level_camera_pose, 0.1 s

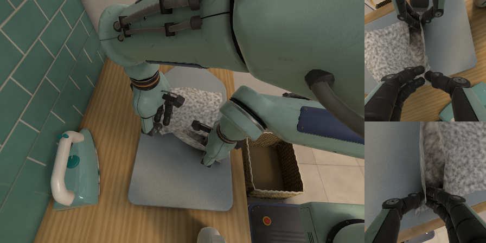R 60 559 220, -17 98 13, 43 -5 90, 0, tips 0 -12 178, 15 9 179, -15 10 178. L -89 460 271, 0 100 0, -37 0 -93, 0, tips 0 11 174, 15 -10 176, -15 -11 177. Camera 604, -4 86 51, 100 5 0
R515640305483598513543495590000t500500500i500500500m500500500 L478615318500600500463500407000t500500500i500500500m500500500

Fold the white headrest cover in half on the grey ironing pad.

R515639305483598513543495590000t500526486i500480490m500481491 L478615318500600500464500407000t500484492i500511495m500514494
